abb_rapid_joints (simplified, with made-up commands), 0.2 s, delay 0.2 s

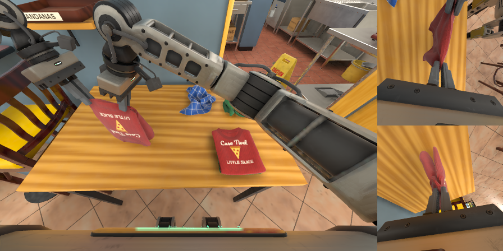R joints 76 -12 -64 77 -110 94 4, 393 192 258, 2 35 -94, -98 20 6, 6. L joints 81 66 -69 93 -72 101 -72, 420 314 256, -13 -33 -94, -97 22 6, 7. Torso joints 450. Base. Head 0 52. Camera 115 0 516, 62 0 -79, 0 -100 0
T_ROB_R: MoveAbsJ [76.1,-12.4,-63.9,76.7,-109.6,93.7,3.9], v10, fine, tool0;
T_ROB_R: g_MoveTo 6.4;
T_ROB_L: MoveAbsJ [80.9,66.2,-69.0,93.3,-72.2,100.6,-71.9], v10, fine, tool0;
T_ROB_L: g_MoveTo 6.6;
Set_torso [449.8];
Set_base [0.0,0.0,0.0];
Set_head [0.1,51.9];

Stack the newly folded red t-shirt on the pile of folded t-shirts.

T_ROB_R: MoveAbsJ [74.5,-10.5,-63.9,83.6,-111.3,95.2,17.0], v150, fine, tool0;
T_ROB_R: g_MoveTo 6.0;
T_ROB_L: MoveAbsJ [83.8,61.2,-72.2,89.9,-71.9,104.4,-78.7], v100, fine, tool0;
T_ROB_L: g_MoveTo 6.8;
